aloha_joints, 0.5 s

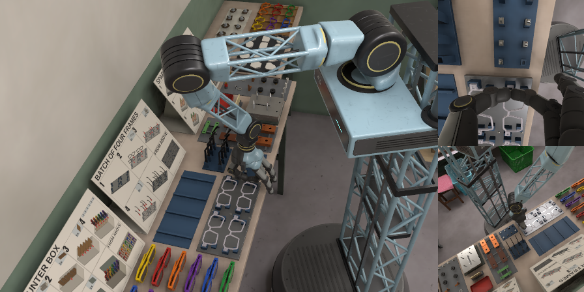R joints -6 82 -23 127 -41 -36 -119, 388 -131 35, 0 0 -100, -92 38 0, 0, tips 0 -12 158, 30 95 176, 0 8 160, -30 95 176. Torso joints 857. Camera 532 1026 1390, -3 -71 -71, -99 11 -7
[-0.113, 1.432, -0.395, 2.214, -0.721, -0.624, -2.073, 0.00, 0.000, -0.012, 0.158, 0.030, 0.095, 0.176, 0.000, 0.008, 0.160, -0.030, 0.095, 0.176, 0.857]

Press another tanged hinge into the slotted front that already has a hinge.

[-0.113, 1.432, -0.395, 2.214, -0.720, -0.623, -2.073, 0.06, 0.000, -0.017, 0.158, 0.030, 0.112, 0.167, 0.000, 0.015, 0.160, -0.030, 0.112, 0.167, 0.857]
